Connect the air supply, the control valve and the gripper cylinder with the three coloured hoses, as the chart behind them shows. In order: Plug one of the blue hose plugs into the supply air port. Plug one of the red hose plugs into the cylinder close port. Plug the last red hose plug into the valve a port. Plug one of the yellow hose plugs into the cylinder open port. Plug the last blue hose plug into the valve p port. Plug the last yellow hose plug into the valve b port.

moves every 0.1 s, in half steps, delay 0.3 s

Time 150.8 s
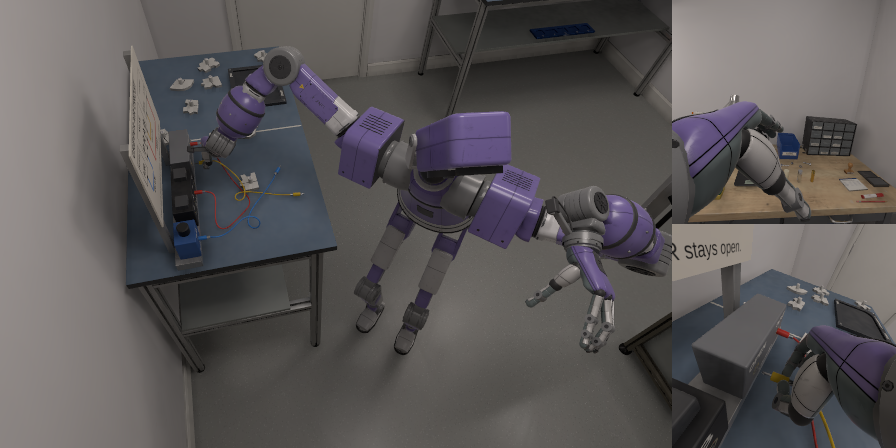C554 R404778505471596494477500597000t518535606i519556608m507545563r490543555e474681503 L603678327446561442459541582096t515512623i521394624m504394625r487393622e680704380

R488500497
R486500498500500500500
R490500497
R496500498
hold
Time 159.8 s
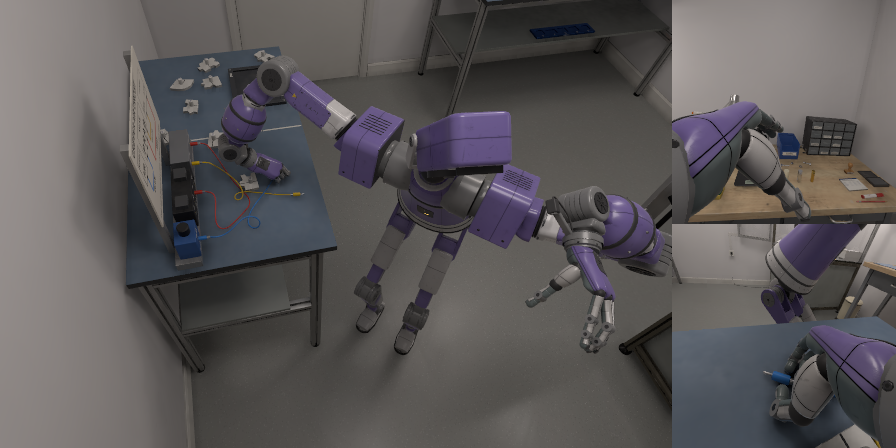C554 R461793509514591538594500465010t518529606i518565607m506543574r490540566e469691505 L603678327446561442459541582096t515512623i521394624m504394625r487393622e680704380

Rt500502501i501496501
R500500500t500502500i500495500
R500492500t499503500i500495500e507496507
R503480500t499499500i499499500
R502466499500494500500t500504498i501495497m500500499r500500499
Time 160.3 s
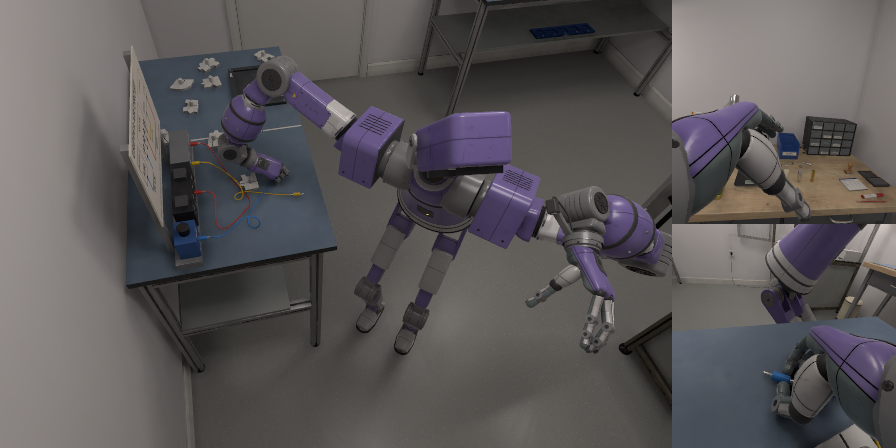C554 R461793509514591538594500465002t518534606i519559608m506543574r490540566e469691505 L603678327446561442459541582096t515512623i521394624m504394625r487393622e680704380

R500454497500484500500t502509494i502491493m500500497r500500497
R501442494499470498500t502513492i503488492
R499434488499458498500t502512493m500500497r500500497
R497434472500450500500t501513494i502488494m500500497r500500497
R493438456500446500500m500500497
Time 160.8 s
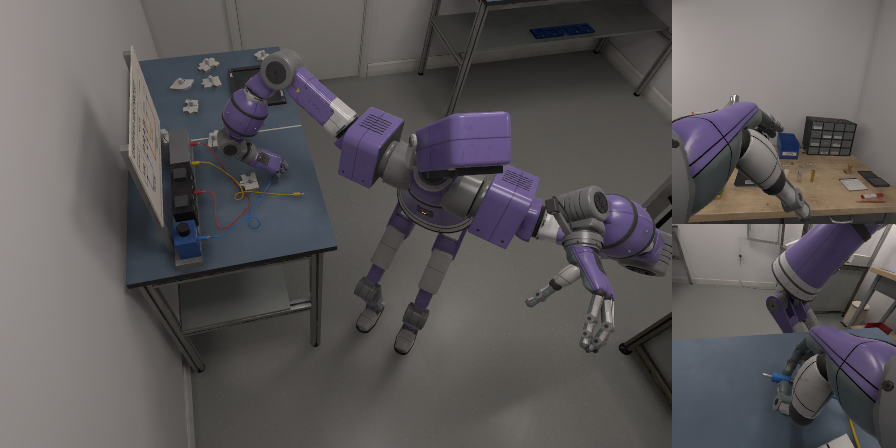C554 R461785509511591539596500473000t518535605i519556607m506543572r490540564e472686506 L603678327446561442459541581096t515512623i521394624m504394625r487393622e680704380

R488446442500444500500m500500497r500500497
R483456436500444500500m500500497r500501497
R482466430502444499500
R479472426502444499500t503513492i498489493m500500497r500501498
R475480427499444498500
